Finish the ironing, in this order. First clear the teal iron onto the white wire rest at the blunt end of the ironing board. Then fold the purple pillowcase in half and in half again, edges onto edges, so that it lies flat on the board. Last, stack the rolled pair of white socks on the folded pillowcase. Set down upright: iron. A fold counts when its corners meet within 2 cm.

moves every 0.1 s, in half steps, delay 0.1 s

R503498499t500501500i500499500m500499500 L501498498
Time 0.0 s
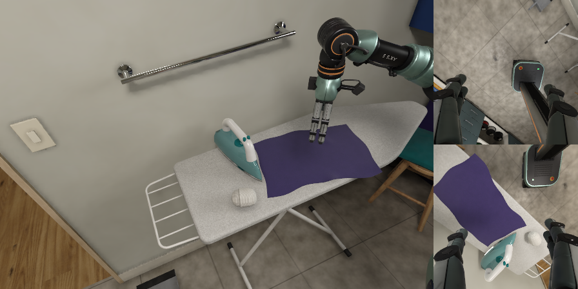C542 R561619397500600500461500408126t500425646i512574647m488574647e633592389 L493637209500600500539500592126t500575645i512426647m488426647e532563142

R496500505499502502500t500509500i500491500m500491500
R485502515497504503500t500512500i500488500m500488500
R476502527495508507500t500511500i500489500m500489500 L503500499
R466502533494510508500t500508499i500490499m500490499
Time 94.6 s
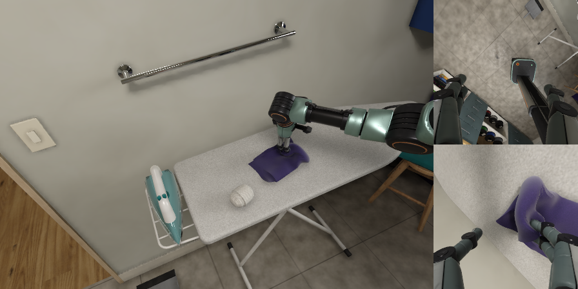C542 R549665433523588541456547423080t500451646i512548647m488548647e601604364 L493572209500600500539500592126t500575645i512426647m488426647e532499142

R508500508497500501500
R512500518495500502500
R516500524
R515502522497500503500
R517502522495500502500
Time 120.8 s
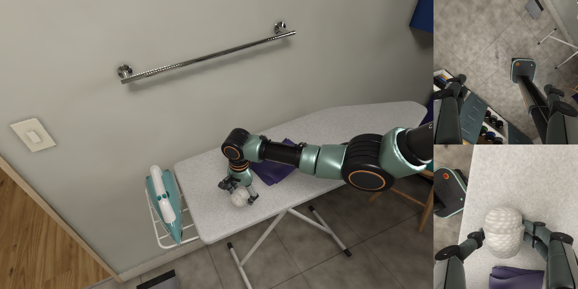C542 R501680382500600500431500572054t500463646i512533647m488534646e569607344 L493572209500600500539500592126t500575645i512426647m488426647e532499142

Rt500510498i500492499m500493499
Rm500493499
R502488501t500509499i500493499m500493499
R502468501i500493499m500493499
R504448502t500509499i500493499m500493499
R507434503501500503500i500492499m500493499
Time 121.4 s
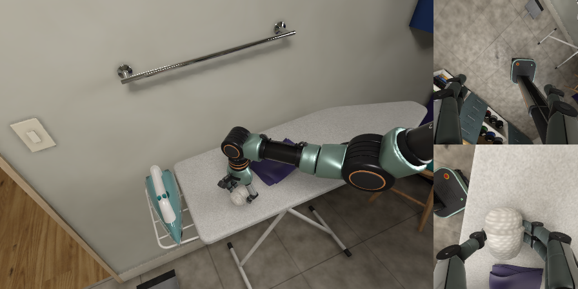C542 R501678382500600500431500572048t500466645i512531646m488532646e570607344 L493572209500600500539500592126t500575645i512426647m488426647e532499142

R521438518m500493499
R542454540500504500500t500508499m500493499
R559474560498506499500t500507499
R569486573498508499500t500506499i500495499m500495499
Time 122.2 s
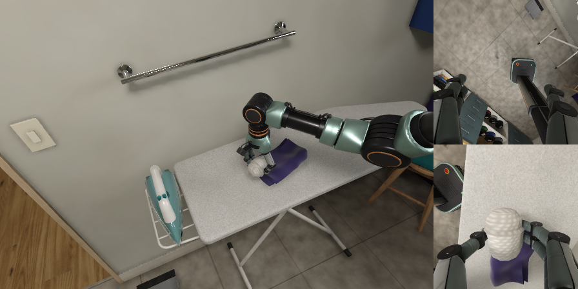C542 R519664401500600500435500576047t500466645i512530647m488530646e587606359 L493572210500600500539500592126t500575645i512426647m488426647e532499142

R574498571500508500500t500507499i500494499m500495499
R570502571500508500500t500508499m500494499
R556516557
R538530538502504501500
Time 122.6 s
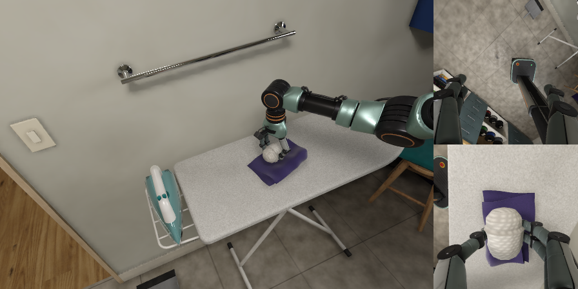C542 R534664416500600500440500580048t500466646i512530647m488531647e597600368 L493572209500600500539500592126t500575645i512426647m488426647e532499142

R519540517t500505499i500495499m500495499
R507540503t500504499i500496499m500496499
R501536498500500500500t500503499m500497499
R501532498
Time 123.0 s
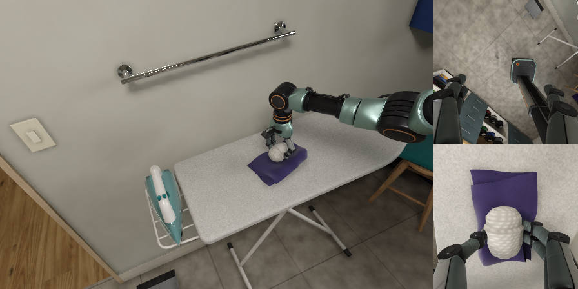C542 R539672422500600500441500581048t500466646i512530647m488531647e597600369 L493572210500600500539500592126t500575645i512426647m488426647e532498142

R503524499t500507499i500495499m500495499
R503510499t500511498i500492498m500492498
Rm500492499
Rm500492499
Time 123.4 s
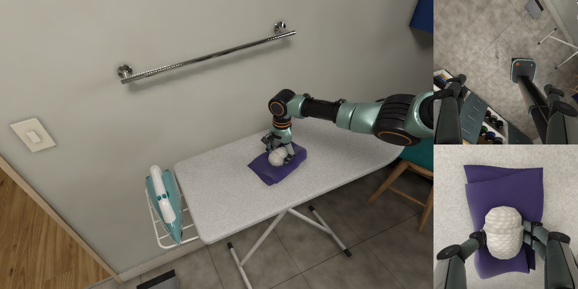C542 R539677422500600500441500581048t500466645i512530647m488531646e595600368 L493572209500600500539500592126t500575645i512426647m488426647e532499142

Rm500494499
Rt500506499i500495499m500496499
Rt500504500i500496500m500497500
R501498498t500503500i500497500m500498500
Ri500497500
R501498498t500504499
Rt500505499
Rt500506499i500495499m500495499
Rt500507499i500494499
R501502498t500502500i500501500m500501500
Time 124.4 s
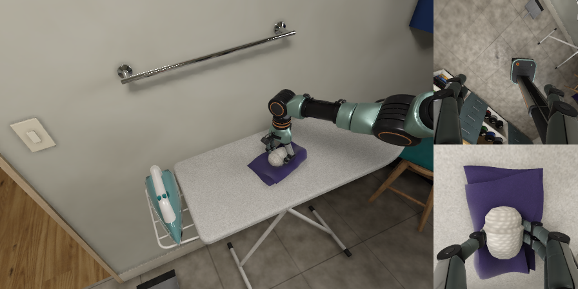C542 R538677422500600500441500581049t500465646i512530647m488531647e595600368 L493572209500600500539500592126t500575645i512426647m488426647e532499142

R501504498t500491500i500512500m500512500
Rt500484500i500519500m500519500
R503496499t500484499i500518499m500518499
R503478499t500490499m500511499
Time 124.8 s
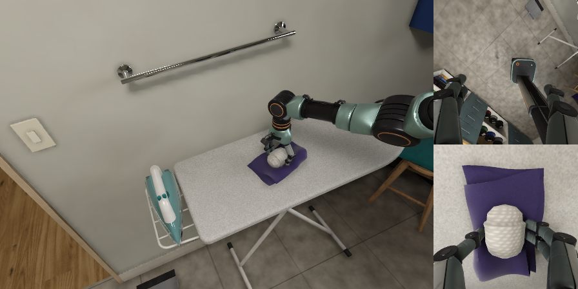C542 R538678422500600500441500581073t500454646i512544647m488544647e594600368 L493572209500600500539500592126t500575645i512426647m488426647e532499142

R503460499t500496500i500505500m500504500
R503446499i500501500m500501500
R501440498
R492436492
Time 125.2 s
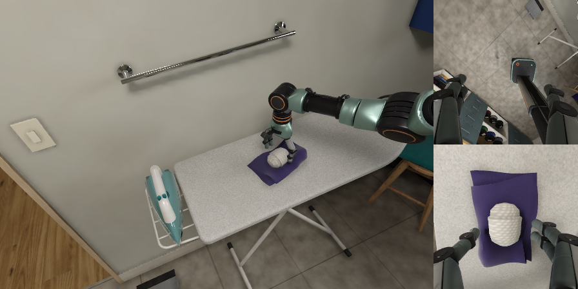C542 R538671422500600500441499581087t500447646i512552647m488551647e598600369 L493572209500600500539500592126t500575645i512426647m488426647e532499142

R480434485
R459444469
R438454456
R429466448t500501500
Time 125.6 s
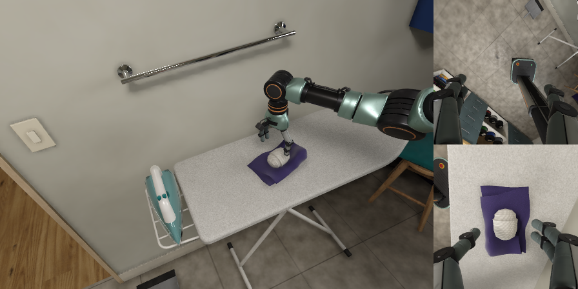C542 R532658417499600500441499581087t500447646i512551647m488551647e598599370 L493572209500600500539500592126t500575645i512426647m488426647e532498142

R423470446
R426472444
R432474449
R446480459
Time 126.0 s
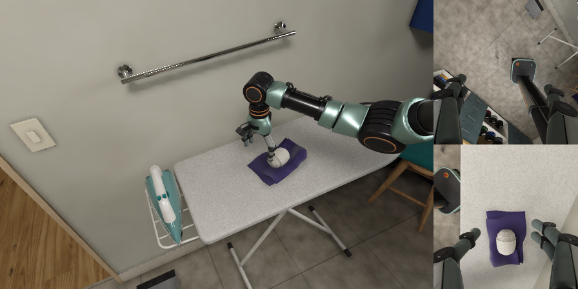C542 R517652406500600500441500581086t500448646i512551647m488551647e585601364 L493572209500600500539500592126t500575645i512426647m488426647e532498142

R462486471
R484492487
R495496496
hold
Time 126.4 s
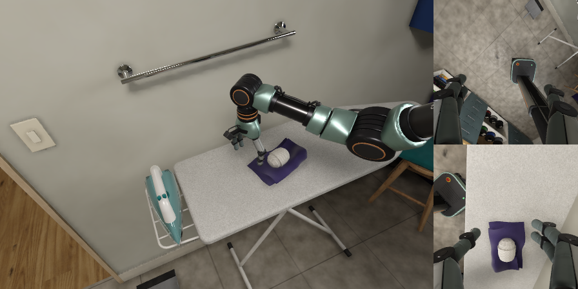C542 R509649401500600500441500581086t500448646i512551647m488551647e577602360 L493572209500600500539500592126t500575645i512426647m488426647e532499142

hold
R503498499
hold
hold
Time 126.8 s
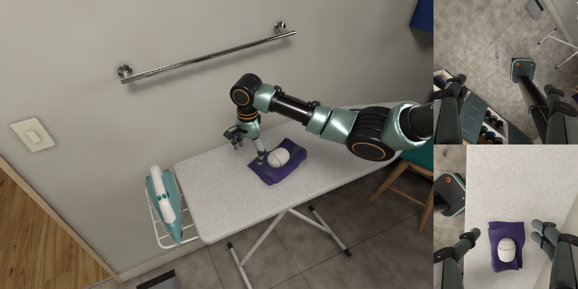C542 R509649401500600500441500581086t500448646i512551647m488551647e577602360 L493572209500600500539500592126t500575645i512426647m488426647e532499142

hold
hold
hold
hold
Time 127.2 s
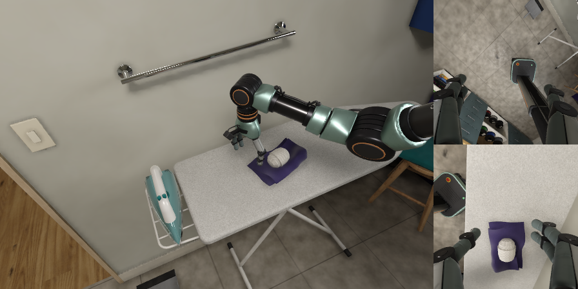C542 R509649401500600500441500581086t500448646i512551647m488551647e577602360 L493572209500600500539500592126t500575645i512426647m488426647e532499142

hold
hold
hold
hold
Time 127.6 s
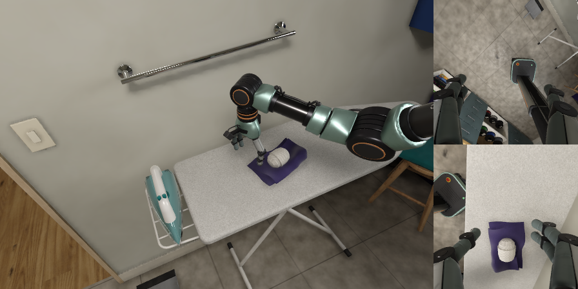C542 R509649401500600500441500581086t500448646i512551647m488551647e577602360 L493572209500600500539500592126t500575645i512426647m488426647e532499142

done
